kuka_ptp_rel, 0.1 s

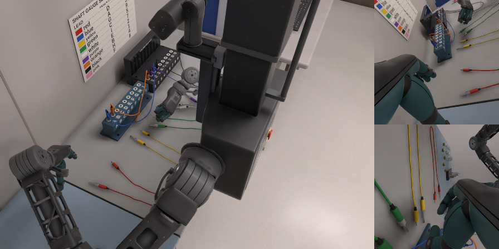R joints -22 41 2 132 86 -59 -110, 381 -168 76, 66 35 -66, -38 92 10, 13, tips 17 27 107, 18 66 108, 6 43 74, -10 40 66. L joints 26 60 -9 117 95 -89 -33, 444 287 226, 0 0 -100, -34 94 0, 96, tips 15 12 123, 21 -106 124, 4 -106 125, -13 -107 122. Torso joints 380. Base. Camera -126 666 1148, 26 -60 -76, -90 -43 3

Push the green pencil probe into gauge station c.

R: PTP_REL {A1 -0.98, A2 -0.24, A3 -0.41, A4 -0.58, A5 -0.13, A6 0.57, A7 -3.94}
R: GRIP(13.0)
L: PTP_REL {A1 -0.09, A2 0.03, A3 0.05, A4 0.06, A5 0.02, A6 0.03, A7 0.02}
